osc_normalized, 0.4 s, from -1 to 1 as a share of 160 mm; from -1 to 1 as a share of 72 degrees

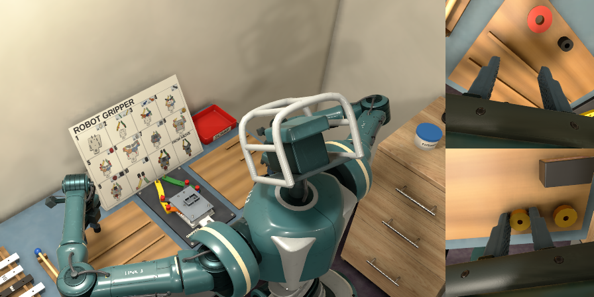R 345 -309 20, 0 0 -100, 14 -99 0, 26. L 479 337 108, 0 0 -100, 51 -86 0, 52. Base. Camera -429 694 1386, 51 -49 -71, -67 -74 3

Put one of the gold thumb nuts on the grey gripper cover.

[0.003, 0.031, 0.247, 0.000, 0.001, 0.007, 0.75, 0.000, 0.000, 0.000, 0.000, 0.000, 0.000, 0.05, 0.000, 0.000, 0.000]
